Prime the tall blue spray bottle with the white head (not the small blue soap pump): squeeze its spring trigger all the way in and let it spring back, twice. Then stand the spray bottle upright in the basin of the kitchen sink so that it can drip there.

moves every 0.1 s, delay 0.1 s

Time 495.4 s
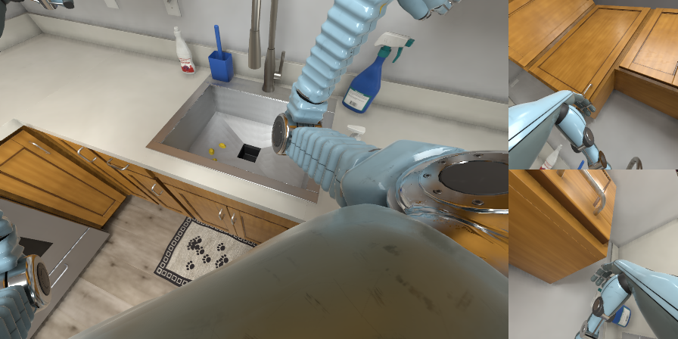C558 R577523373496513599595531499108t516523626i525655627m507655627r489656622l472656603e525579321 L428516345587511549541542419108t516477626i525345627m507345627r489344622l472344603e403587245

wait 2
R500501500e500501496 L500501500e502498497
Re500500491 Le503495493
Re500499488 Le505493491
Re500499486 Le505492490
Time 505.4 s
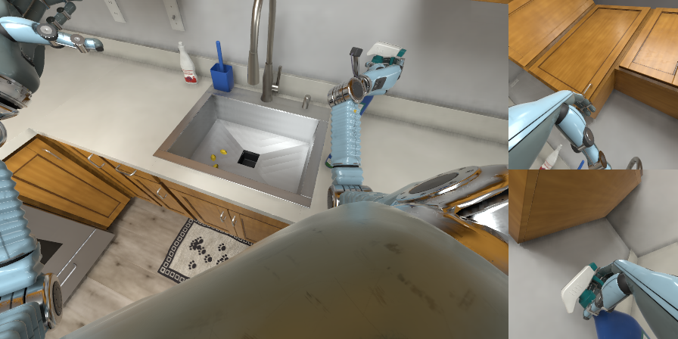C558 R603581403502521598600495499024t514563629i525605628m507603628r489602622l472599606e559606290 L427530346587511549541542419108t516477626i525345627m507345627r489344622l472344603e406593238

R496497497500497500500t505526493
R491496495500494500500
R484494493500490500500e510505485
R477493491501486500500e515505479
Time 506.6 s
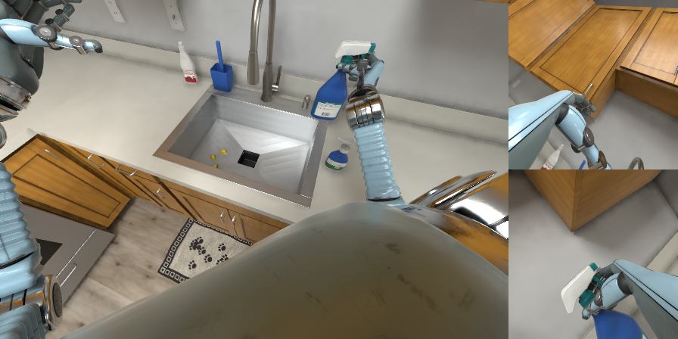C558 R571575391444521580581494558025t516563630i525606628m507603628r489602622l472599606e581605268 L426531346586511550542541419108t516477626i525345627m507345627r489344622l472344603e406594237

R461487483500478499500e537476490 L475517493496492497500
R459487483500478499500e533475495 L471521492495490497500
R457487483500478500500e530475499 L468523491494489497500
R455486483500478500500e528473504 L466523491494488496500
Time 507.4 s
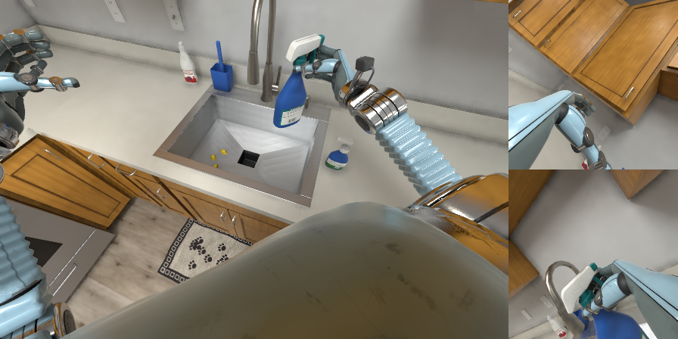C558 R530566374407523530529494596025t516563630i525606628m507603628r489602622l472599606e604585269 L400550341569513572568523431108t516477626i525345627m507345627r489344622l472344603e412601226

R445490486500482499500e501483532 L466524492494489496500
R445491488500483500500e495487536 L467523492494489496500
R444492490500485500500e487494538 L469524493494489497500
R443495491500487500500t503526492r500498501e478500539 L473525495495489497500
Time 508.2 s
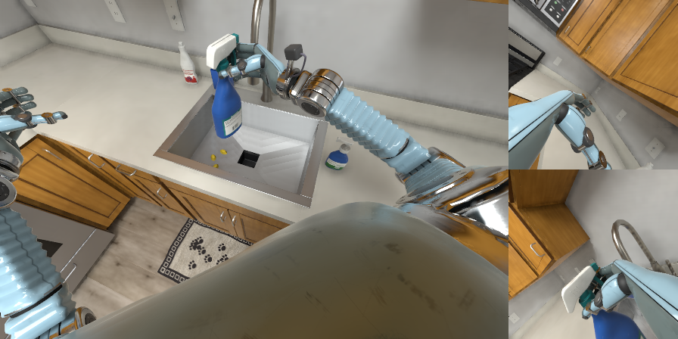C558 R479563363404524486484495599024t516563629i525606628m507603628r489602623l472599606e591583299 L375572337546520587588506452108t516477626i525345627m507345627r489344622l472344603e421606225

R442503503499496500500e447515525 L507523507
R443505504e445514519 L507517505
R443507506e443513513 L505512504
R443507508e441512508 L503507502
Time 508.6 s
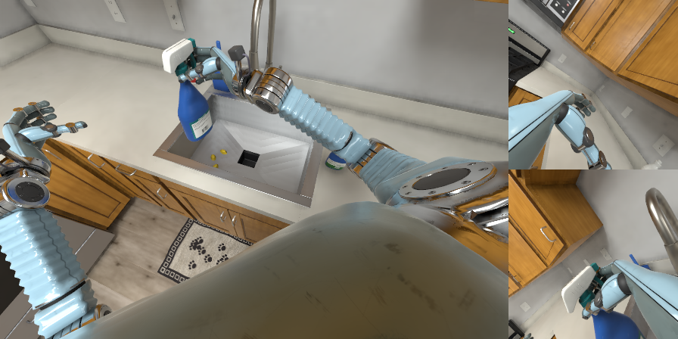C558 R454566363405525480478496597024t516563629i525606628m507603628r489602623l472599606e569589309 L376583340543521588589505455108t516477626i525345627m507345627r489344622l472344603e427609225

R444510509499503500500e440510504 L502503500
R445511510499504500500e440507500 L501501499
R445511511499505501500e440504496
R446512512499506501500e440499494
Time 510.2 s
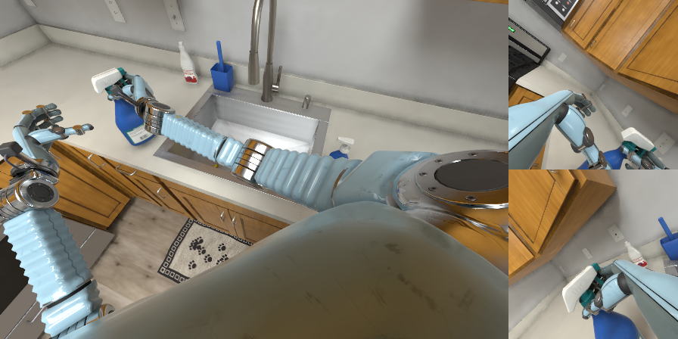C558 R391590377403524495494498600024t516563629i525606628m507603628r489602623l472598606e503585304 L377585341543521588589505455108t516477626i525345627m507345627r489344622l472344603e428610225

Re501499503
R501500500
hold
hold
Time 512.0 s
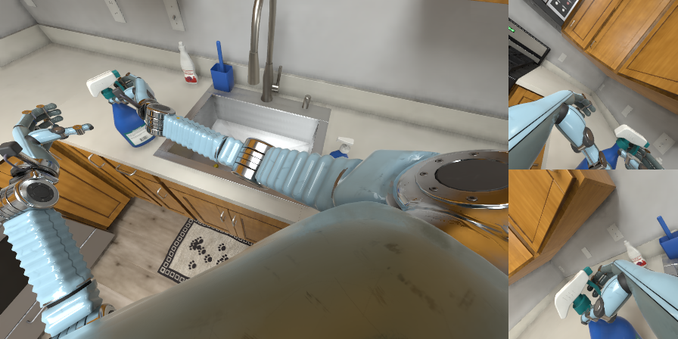C558 R391591377403524495495498600052t517553627i525624628m507619628r489620624l471622608e503585305 L377585341543521588589505455108t516477626i525345627m507345627r489344622l472344603e428610226

Rt500477498i500525500m499524499r500528499l501527494
Rt500485497i500516499m500520498r500520498l502511497
Rt500490498m500512499r500510499l502500501
Ri500502500l501499501
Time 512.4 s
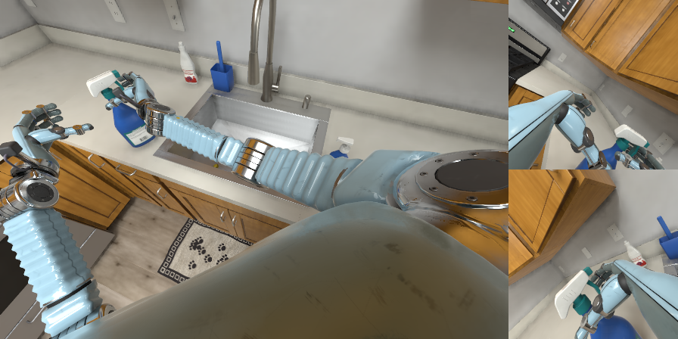C558 R391591377403524495495498600108t516525627i525654627m507651628r489653623l472655603e503585305 L377585341543521588589505455108t516477626i525345627m507345627r489344622l472344603e428610226

Rl500501499
hold
hold
hold
hold
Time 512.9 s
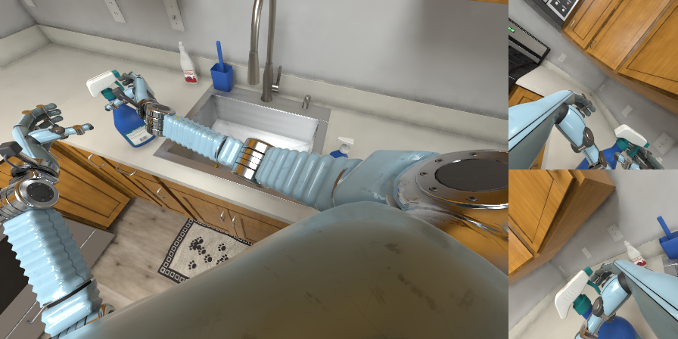C558 R391591377403524495495498600108t516522626i525655628m507655628r489656623l473654605e503585305 L377585341543521588589505455108t516477626i525345627m507345627r489344622l472344603e428610226

hold
R502499499
R506499499
R513498499
R520496497
R526495496
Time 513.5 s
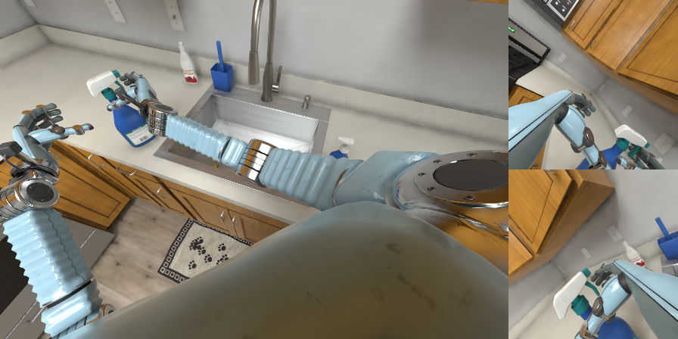C558 R394591377403524495495498600108t516522626i525655628m507655628r489656623l473654605e506586306 L377585341544520588589505455108t516477626i525345627m507345627r489344622l472344603e428610226

R531495495
R534493494
R537490493500498501500e542508508
R542488492499496502500e550505510
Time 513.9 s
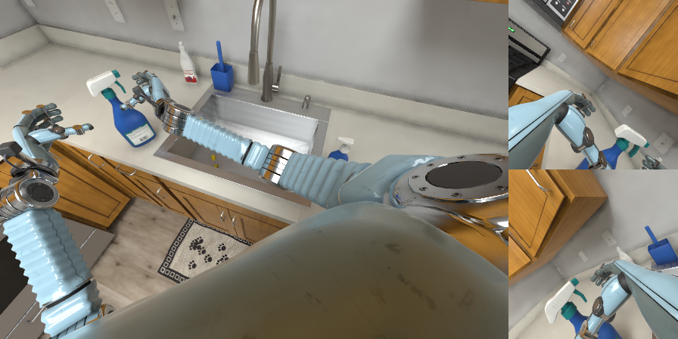C558 R407588375403524496495498600108t516522626i525655628m507655628r489656623l473654605e520593307 L377585341544520588589505455108t516477626i525345627m507345627r489344622l472344603e428610226

R548486491499495503500e556502509
R552484489499493504500e562498507
R555483487499491505500e567492505
R556483487498491506500e569485503
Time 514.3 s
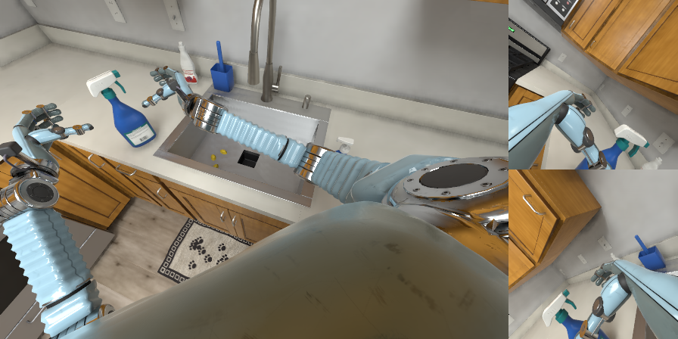C558 R428582370403520489489499599108t516522626i525655628m507655628r489656623l473654605e544594311 L377585341544520588589505455108t516477626i525345627m507345627r489344622l472344603e428610225

R556482487498491506500
R556480487499490506500
R556479487499490506500
R555478487498491505500
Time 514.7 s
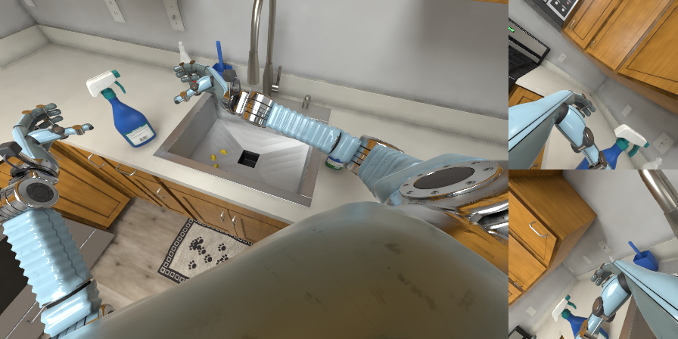C558 R453574364404512476476501597108t516522626i525655628m507655628r489656623l472654605e573586310 L377585341544520588589505455108t516477626i525345627m507345627r489344622l472344603e428610225

R555477488498491505500
R551477489499492505500
R546479490499493505500
R536484491499494504500
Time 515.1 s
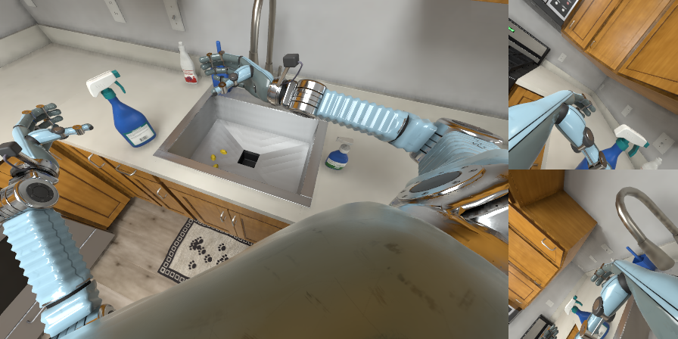C558 R476565358407505464464501593108t516522626i525655628m507655628r489656623l472654605e598567304 L377585341544520588589505455108t516477626i525345627m507345627r489344622l472344603e428610225

R524489494499495503500
R513493497500497502500 L500500500
hold
hold
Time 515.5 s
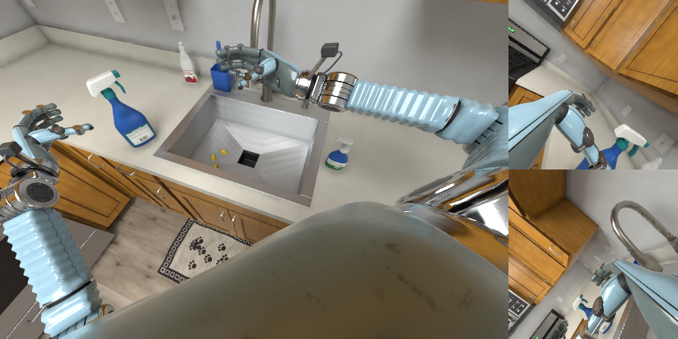C558 R488559355409500458458501591108t516522626i525655628m507655628r489656623l472654605e607555299 L377585341544521588589505455108t516477626i525345627m507345627r489344622l472344603e428610226

hold
hold
hold
R501501501
hold
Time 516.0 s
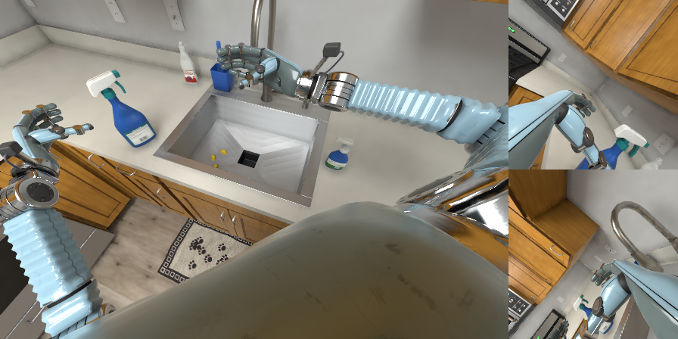C558 R488559355409500458458500591108t516522626i525655628m507655628r489656623l472654604e607555299 L377585341543521588589505455108t516477626i525345627m507345627r489344622l472344603e428610226

R501500500
hold
hold
L501500503t500495500i500506500m500506500r500506500l500503503
L502501507t500491502i500512500m500512500r500512500l500509503
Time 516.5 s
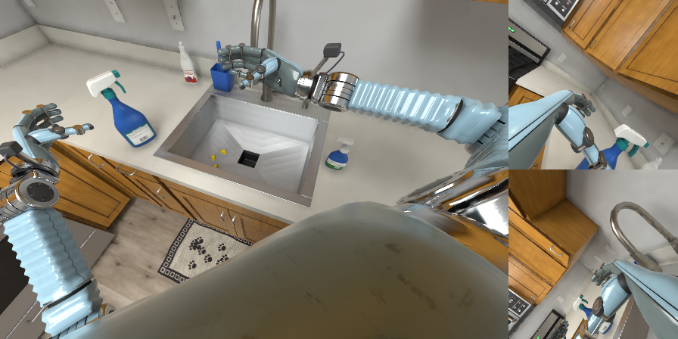C558 R489560356409500458458500591108t516522626i525655628m507655628r489656623l472654604e607555299 L378585341543521588589505455108t516477626i525345627m507345627r489344622l472344603e428610226

L504503513t500489501i500512500m500512500r500512500
L506504519500501500500t500490500i500512500m500512500r500512500l500512500
L507505524t500489501i500500501m500499500r500506500l500505499
L507505527t500496501i500502501m500501500r500504500l500504499e501496520
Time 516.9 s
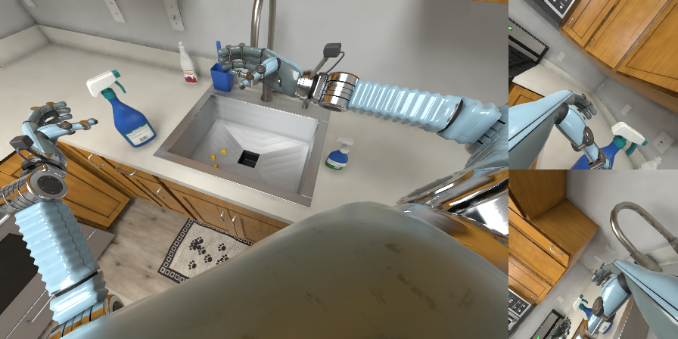C558 R489559356409500458458500591108t516522626i525655628m507655628r489656623l472654604e607555299 L379586347544521587589505454091t516466628i525359627m506358627r489358622l472355607e429609230

L508505528t500501498i500504500m500505500r500504500l500503500e498494518
L508505528t500495498i500503499m500505500r500503500l500503500e499494519
L508506528500500500500i500503499m500505500e498493519
L508506527t500498500i500504500m500503500
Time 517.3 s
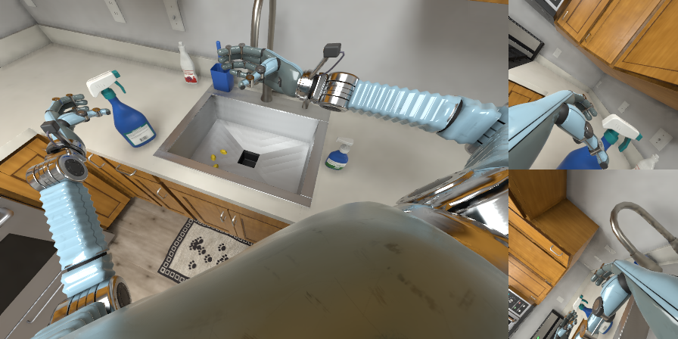C558 R489560356409500458458500591108t516522626i525655628m507655628r489656623l472654604e607555299 L383588359545520587588505454084t516463627i525363628m506363627r489364622l472361606e428607239

L507504525t500491502i499512501m500507500
L506504521500501500500t500496500i500502500m500501500
L505503515t500499500i500498500
L502502508t500503499
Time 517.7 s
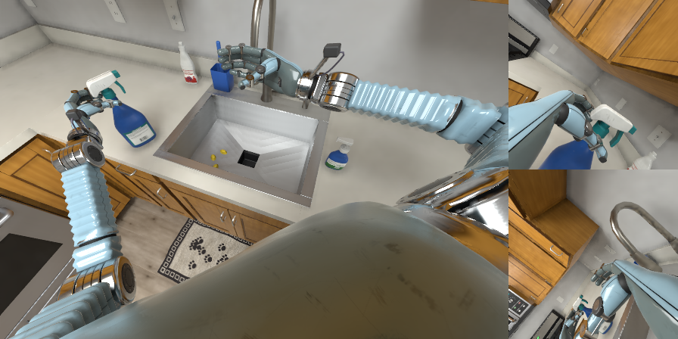C558 R488560355409500458458500591108t516522626i525655628m507655628r489656623l472654604e607555299 L386591371546520587588505453069t516454629i524370628m506368627r489364622l472362606e428604247

L501500503
hold
L500500500
hold
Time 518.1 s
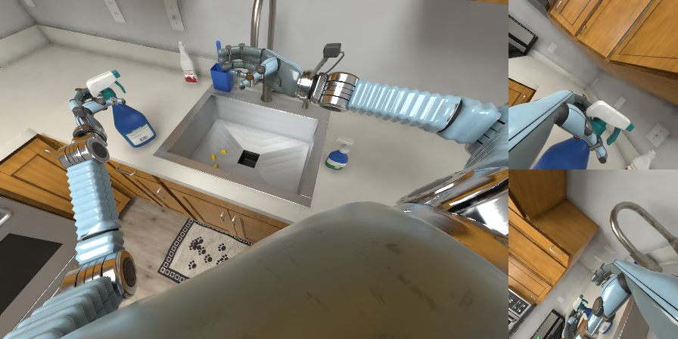C558 R489560356409500458458500591108t516522626i525655628m507655628r489656623l472654604e607555299 L386591373546520587588505453075t516457628i525366628m506366627r489364622l472362606e429603249

Lt500495500i500504500m500505500r500505500l500505500
hold
Lt500495500i500504500m500505500r500505500l500505500
Lt500495500i500504500m500505500r500505500l500505500
Lt500495500i500504500m500505500r500505500l500505500
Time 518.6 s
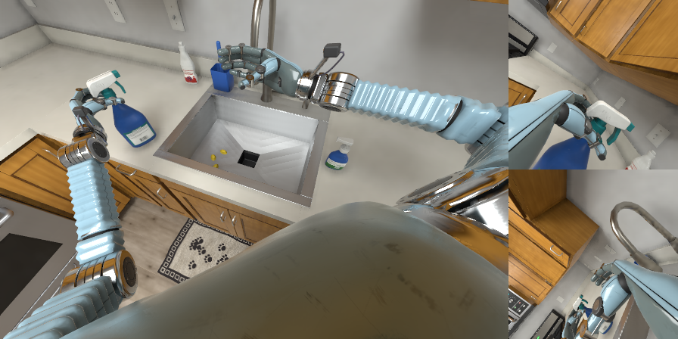C558 R489560356409500458458500591108t516522626i525655628m507655628r489656623l472654604e607555299 L386591373546520587588505453066t516452628i525369628m506370627r489369622l472367606e429603249

Lt500495500i500504500m500505500r500505500l500505500
Lt500495500i500504500m500505500r500505500l500505500
Lt500495500i500504500m500505500r500505500l500505500
Lt500495500i500505500m500505500r500505500l500505500
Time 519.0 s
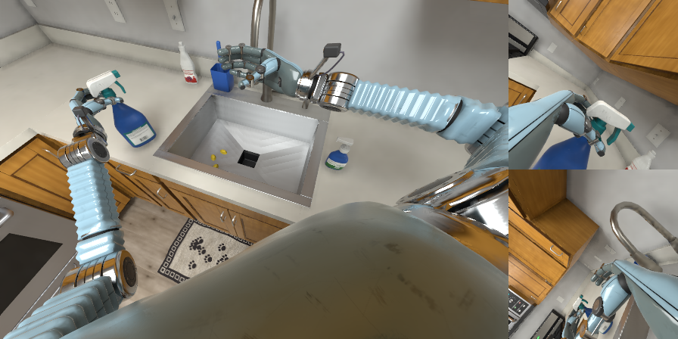C558 R489560356409500458458500591108t516522626i525655628m507655628r489656623l472654604e607555299 L386591373546520587588505453055t516446628i524374628m506376627r489375622l472373606e429603249

Lt500496500i500505500m500505500r500505500l500505500
Lt500496500i500505500m500505500r500505500l500505500
Lt500497499i500505500m500505500r500505500l500505500
Lt500497499i500505500m500505500r500505500l500505500
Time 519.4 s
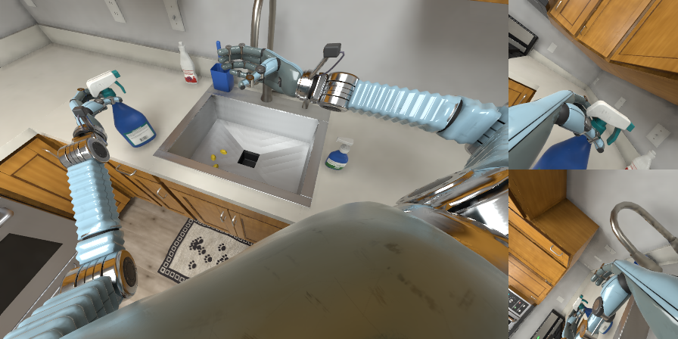C558 R489560356409500458458500591108t516522626i525655628m507655628r489656623l472654604e607555299 L386591373546520587588505453043t516441628i524380628m506383627r489381622l472380606e429603249

Lt500502500i500505500m500505500r500505500l500505500
Lt500503500i500505500m500505500r500505500l500505500
Li500505500m500505500r500505500l500505500
Lt500497500i500500499m500500499r500504500l500503500
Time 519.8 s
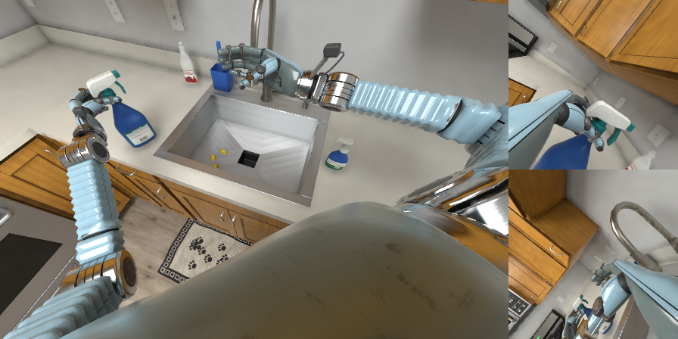C558 R489560356409500458458500591108t516522626i525655628m507655628r489656623l472654604e607555299 L386591373546520587588505453037t516441627i524386628m506388627r489387622l472386606e429603249

Lt500490499i500503499m500501499l500501500
Lt501482498i499508498m500503499
Lt501479497i499512498m500506499
Li499512498m500506499r500504499
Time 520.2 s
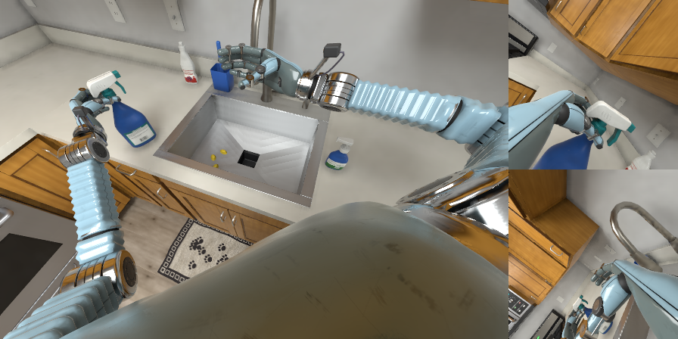C558 R489560356409500458458500591108t516522626i525655628m507655628r489656623l472654604e607555299 L386591373546520587588505453029t516434627i525388627m506390627r489391622l472389606e429603249

Lt501480495i499518497m500512498l500505500
hold
hold
Lr500504500
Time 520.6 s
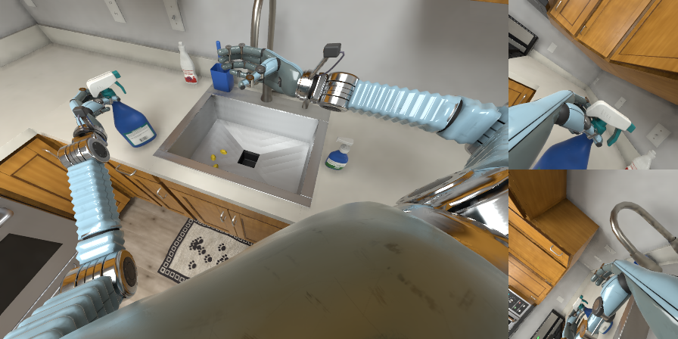C558 R489560356409500458458500591108t516522626i525655628m507655628r489656623l472654604e607555299 L386591373545520587588505453026t516432627i525389628m507391627r489392622l472393606e429603249

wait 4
L499499499500500500500
hold
hold
L499499499
hold
hold
L501496499
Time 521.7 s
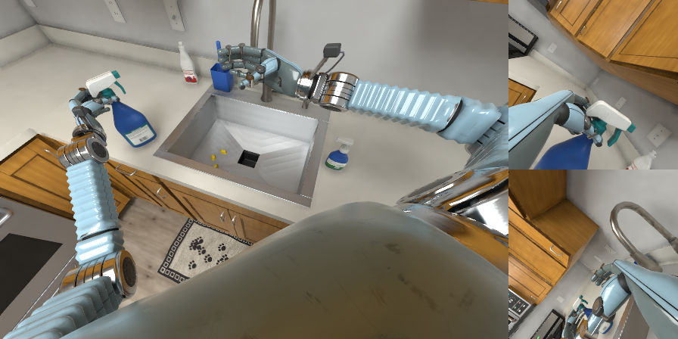C558 R489560356409500458458500591108t516522626i525655628m507655628r489656623l472654604e607555299 L386591373545521587588505453026t516432627i525389628m507391628r489392622l472394606e429603249

L504492498
L508485497
L514477495501501501500e501502498
L522473493501503500500e494501492
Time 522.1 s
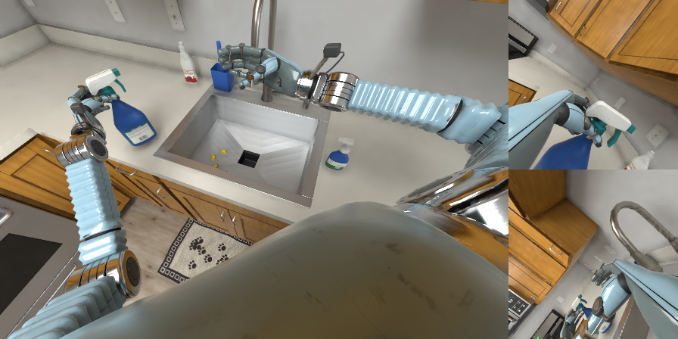C558 R489560355409500458458501591108t516522626i525655628m507655628r489656623l472654604e607555298 L389588372546521587588505453026t515432627i525389628m507391628r489392623l472394606e431604249

L528473491500504500500e491501489
L535475489500507500500e494502488
L541478487501509500500t504480495e498504489
L544477486501510500500e500504490
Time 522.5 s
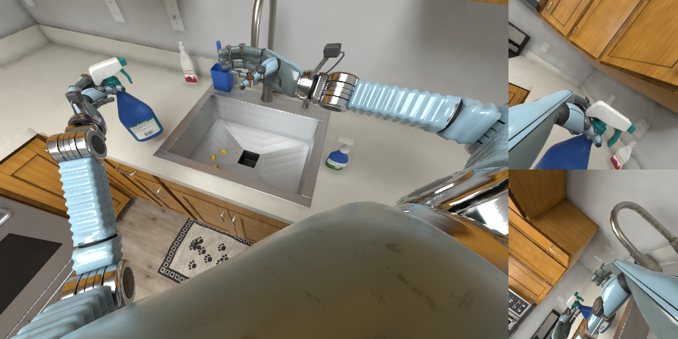C558 R489560355409500458458500591108t516522626i525655628m507655628r489656623l472654604e607555298 L402578368552522583584505446026t515432627i525389628m507391628r489392623l472394606e429605245

L544477486500510500500e500503493
L544477487500510500500e500502495
L544478487501510500500e500501497
L545478486501510500500e498500498
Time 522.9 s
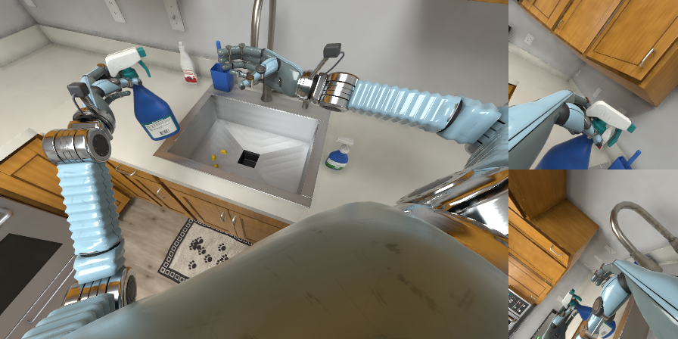C558 R489560355409500458458500591108t516522626i525655628m507655628r489656623l472654604e607555298 L422569362562522575576505435026t516432627i525389628m507391628r489392623l472394606e430606242

L545478486500510500500e495498500
L540479488500510500500e491496502
L534482489501509500500e491496504
L525487492501506500500e495498504
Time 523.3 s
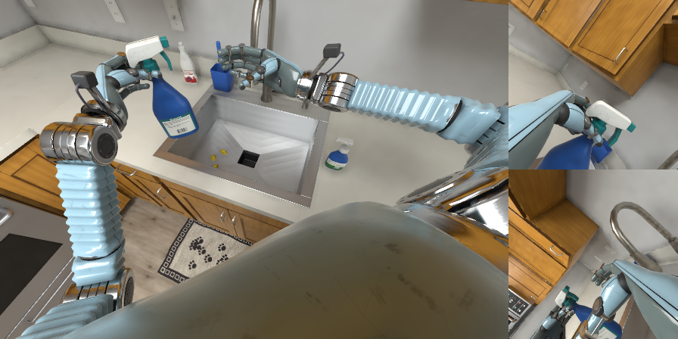C558 R488560356409500458458500591108t516522626i525655628m507655628r489656623l472654604e607555299 L441560356572522566567505426026t516432627i525389628m507391628r489393623l472394606e429606242

L516491495500504500500
L508494497
hold
hold
